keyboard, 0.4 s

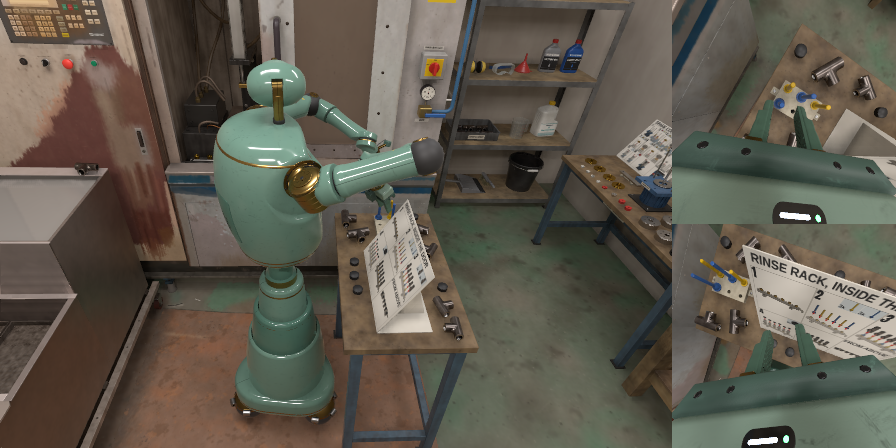R 200 814 1180, 35 91 24, 58 0 -82, 32. L 227 903 1515, 39 91 15, 36 0 -93, 30. Base. Camera 1991, 2 61 80, 100 -3 0

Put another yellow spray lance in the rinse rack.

L> d45 f41 w3
